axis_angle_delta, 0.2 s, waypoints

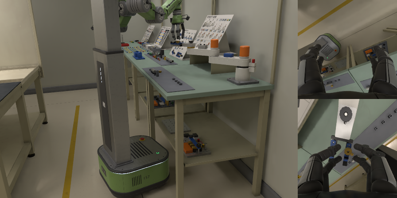R 396 -28 1040, 3 -5 -100, -86 -52 0, 31, tips 18 -23 146, 18 24 146, -18 23 147, -18 -24 147. L 22 539 992, 0 0 -100, 68 73 0, 126, tips 18 74 147, 18 -74 147, -18 -74 147, -18 74 147. Base. Camera -643 -1604 1196, 42 85 -30, 89 -46 -4

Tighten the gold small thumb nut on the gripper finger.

right position: 0.4 0.0 0.0; rotation: -0.01 -0.01 1.00 28.7; index: 0.0 0.0 0.0; middle: 0.0 0.0 0.0; ring: 0.0 0.0 0.0
left position: 0.0 0.0 0.0
base: 0.0 0.0 0.0
